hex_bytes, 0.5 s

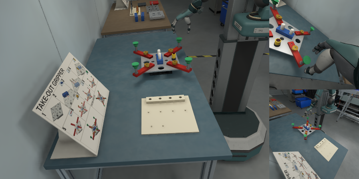R 250 460 1201, -2 100 2, -94 -2 34, 69, tips 15 5 124, 24 89 126, 6 89 125. Base. Camera 642, -7 59 80, 99 11 0

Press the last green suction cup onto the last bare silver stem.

7E76654DF7FE80080E44B800800800800800800800800800800800800
